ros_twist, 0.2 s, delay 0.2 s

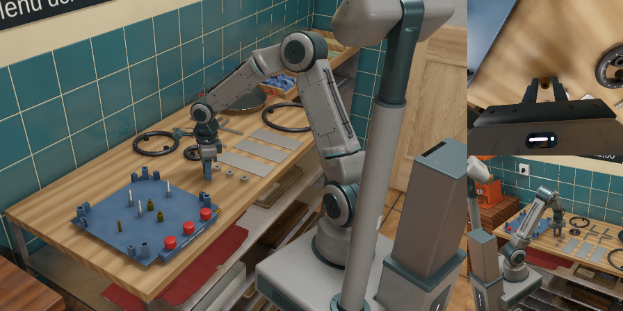R 534 82 19, 0 0 -100, 87 -50 0, 29. Base. Camera -450 825 845, 64 -56 -53, -66 -76 0

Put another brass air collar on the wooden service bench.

twist: {linear: {x: 0.003, y: 0.004, z: 0.073}, angular: {x: 0.00, y: 0.00, z: 0.00}}
gripper: {position: 0.029}
cmd_vel: {linear: {x: 0.000, y: 0.000}, angular: {z: 0.00}}
